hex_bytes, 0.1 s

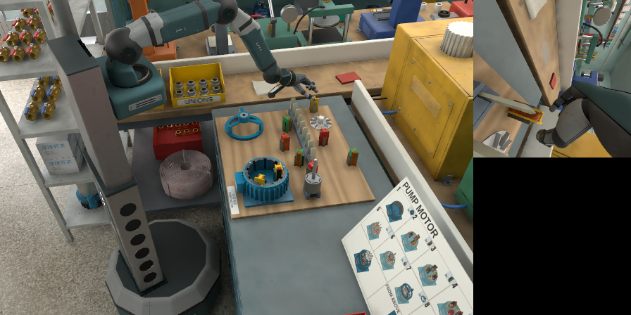R 287 1015 1475, 74 62 -25, 32 0 95, 27, tips 15 18 124, 15 76 125, 6 44 74. Base. Camera 1113, -2 68 73, 100 4 0

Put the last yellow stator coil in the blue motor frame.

83A7FF831800800800BCA7FF8218008017E0800800800800800800800
